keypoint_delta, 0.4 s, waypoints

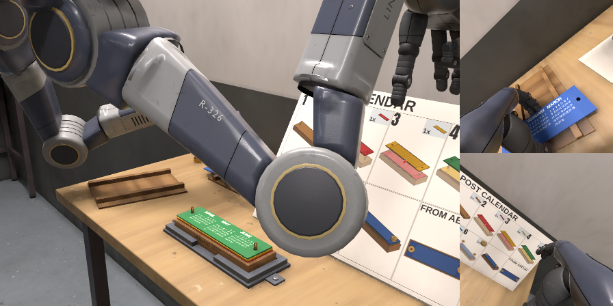R 238 118 566, 0 100 0, 77 0 63, 96, tips 15 -12 123, 24 105 124, 6 106 125, -10 40 66, -22 39 60. L 20 419 1036, 0 100 0, -75 0 -66, 55, tips 15 -9 125, 24 -78 126, 6 -79 126, -10 -40 66, -22 -39 59. Base. Camera 441, 0 33 94, 100 1 0

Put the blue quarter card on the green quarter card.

Rt500500500i500500500m500500500r500500500l501500500 L499482500513499511488499488t500495499i500502500m500502500r500500497l500500498 B500500500
